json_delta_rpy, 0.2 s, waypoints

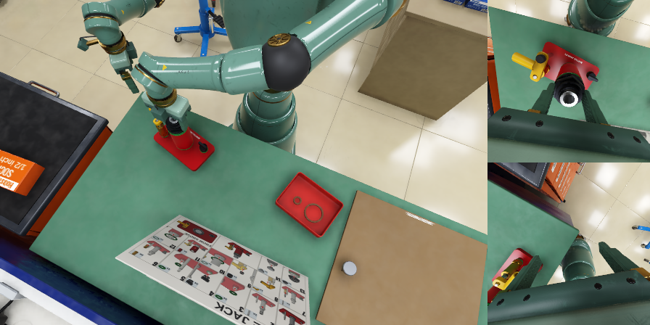R 390 -311 132, 0 0 -100, -60 -80 0, 110. L 448 -68 161, 0 0 -100, -18 98 0, 51. Base. Camera 660 321 853, -30 -21 -93, -58 81 1

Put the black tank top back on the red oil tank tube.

{"right": {"position": {"x": -0.1, "y": 0.2, "z": 0.2}, "rotation": {"roll": -0.1, "pitch": -0.2, "yaw": -0.1}}, "left": {"position": {"x": -2.2, "y": 0.2, "z": -2.5}, "rotation": {"roll": 0.0, "pitch": 0.0, "yaw": -18.5}, "grip": 0.39}, "base": {"forward": 0.3, "left": -0.1, "turn_left": 0.0}}
